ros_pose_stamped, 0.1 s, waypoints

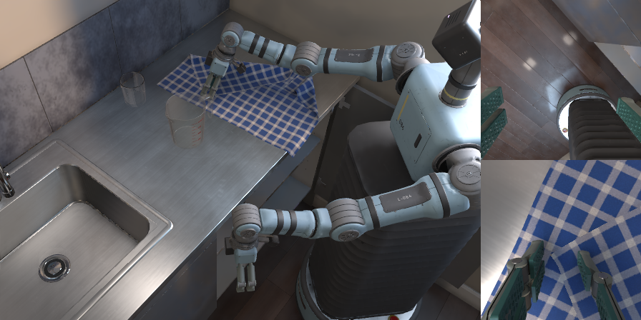R 583 -441 943, 32 -1 -95, -25 -97 -7, 40. L 552 212 911, 0 0 -100, 0 -100 0, 120. Camera 675 782 2090, -11 -61 -78, -99 13 4
right_pose: {position: {x: 0.5830, y: -0.4415, z: 0.9427}, orientation: {x: -0.978, y: 0.131, z: -0.161, w: 0.016}}
right_gripper: {position: 0.0400}
left_pose: {position: {x: 0.5523, y: 0.2123, z: 0.9110}, orientation: {x: -1.000, y: 0.001, z: 0.000, w: 0.000}}
left_gripper: {position: 0.1200}

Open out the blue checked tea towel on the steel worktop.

right_pose: {position: {x: 0.5833, y: -0.4416, z: 0.9375}, orientation: {x: -0.978, y: 0.136, z: -0.157, w: 0.017}}
left_pose: {position: {x: 0.5526, y: 0.2121, z: 0.9113}, orientation: {x: -1.000, y: 0.000, z: 0.000, w: 0.000}}
